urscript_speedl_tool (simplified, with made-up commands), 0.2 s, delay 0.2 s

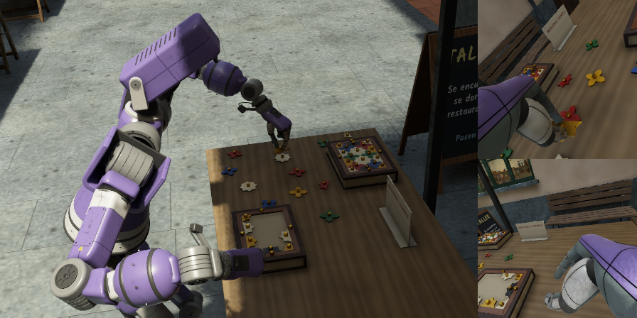R -58 923 1070, -2 70 71, 100 0 2, 15, tips 15 26 124, 15 68 125, 6 44 74, -10 40 66. L 55 1035 1801, 0 100 1, -86 0 51, 0, tips 15 -37 124, 16 -59 125, 7 -44 64, -10 -43 57. Base. Camera 1135, -4 51 86, 100 9 0

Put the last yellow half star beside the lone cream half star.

right: speedl(in_tool([0.000, 0.000, 0.000, 0.00, 0.00, 0.00]), a=5)
right: rq_move(217)
right: set_thumb([0.000, 0.000, 0.000])
right: set_index([0.000, 0.000, 0.000])
right: set_middle([0.000, 0.000, 0.000])
right: set_ring([0.000, 0.000, 0.000])
left: speedl(in_tool([0.164, -0.058, 0.000, -0.01, -0.02, -0.64]), a=5)
left: rq_move(255)
left: set_thumb([0.000, 0.000, 0.000])
left: set_index([0.000, 0.000, 0.000])
left: set_middle([0.000, 0.000, 0.000])
left: set_ring([0.000, 0.000, 0.000])
set_base([0.000, 0.000, 0.00])
